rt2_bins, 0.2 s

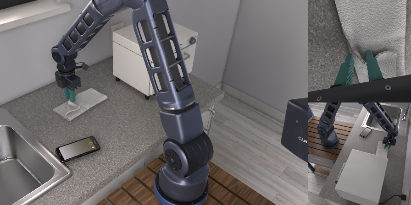R 755 -46 32, -3 0 -100, -100 -7 3, 24. Camera -256 597 934, 50 -61 -61, -74 -67 7

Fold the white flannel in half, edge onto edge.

0 131 153 129 128 128 128 200
